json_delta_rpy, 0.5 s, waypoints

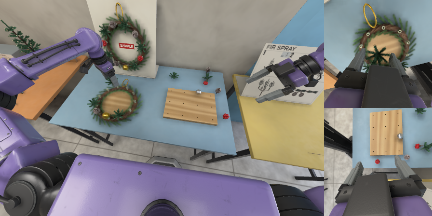R 458 -330 235, -6 57 -82, 99 11 0, 94. L 514 343 142, 0 -1 -100, -56 -83 1, 71. Base. Camera 117 9 576, 51 7 -86, 13 -99 0

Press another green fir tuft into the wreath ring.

{"right": {"position": {"x": 0.0, "y": 0.0, "z": -0.4}}, "left": {"position": {"x": 14.6, "y": 78.0, "z": -43.4}, "rotation": {"roll": 0.2, "pitch": 0.0, "yaw": -0.5}, "grip": 0.68}, "base": {"forward": 0.0, "left": -0.1, "turn_left": 0.0}}
